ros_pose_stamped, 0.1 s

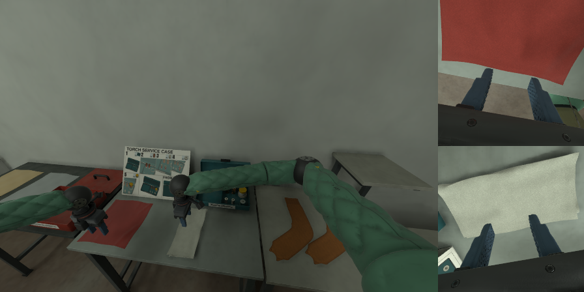R 588 132 86, 0 0 -100, -98 21 -1, 49. L 551 509 74, 0 0 -100, -17 -98 0, 50. Camera 153 2 716, 87 -4 -49, -5 -100 0
right_pose: {position: {x: 0.5880, y: 0.1323, z: 0.0859}, orientation: {x: -0.630, y: 0.776, z: -0.003, w: 0.001}}
right_gripper: {position: 0.0495}
left_pose: {position: {x: 0.5513, y: 0.5085, z: 0.0742}, orientation: {x: 0.996, y: -0.088, z: -0.002, w: 0.002}}
left_gripper: {position: 0.0503}

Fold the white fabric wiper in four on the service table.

right_pose: {position: {x: 0.5880, y: 0.1317, z: 0.0805}, orientation: {x: -0.631, y: 0.776, z: -0.004, w: 0.000}}
left_pose: {position: {x: 0.5514, y: 0.5087, z: 0.0741}, orientation: {x: 0.996, y: -0.087, z: -0.002, w: 0.002}}
